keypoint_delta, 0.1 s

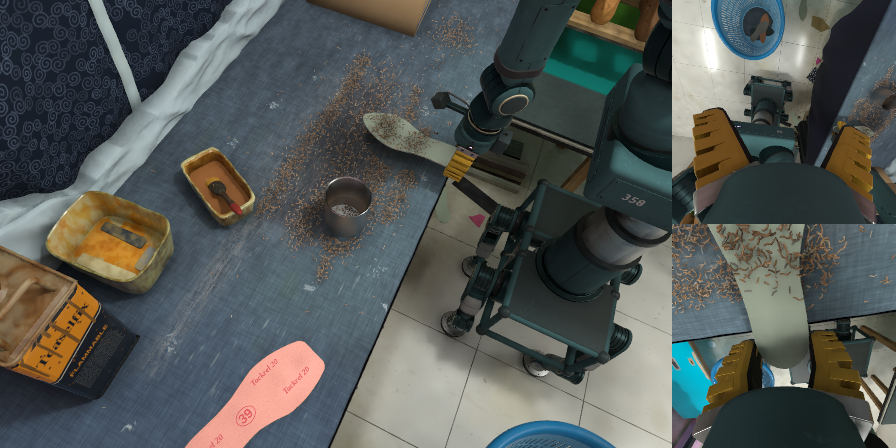R 292 692 534, -7 100 3, 43 0 90, 50. L 479 318 161, 0 100 0, -90 0 43, 87. Camera 747, 7 87 48, 100 -8 0

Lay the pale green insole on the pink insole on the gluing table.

R500500500504501508496501492 L500500500496500502504500498
